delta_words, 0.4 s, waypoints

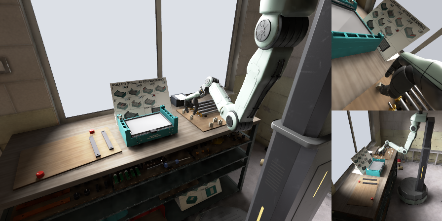R 173 560 1110, -1 100 0, -80 -1 61, 18, tips 19 30 149, 20 81 150, 8 53 90, -13 49 79. Base. Camera 633, 0 44 90, 100 1 0

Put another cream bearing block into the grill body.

R right 9 down 18 away 4 tipaway 0 close 1t500500500i500500500m500500500r500500500 B500500500
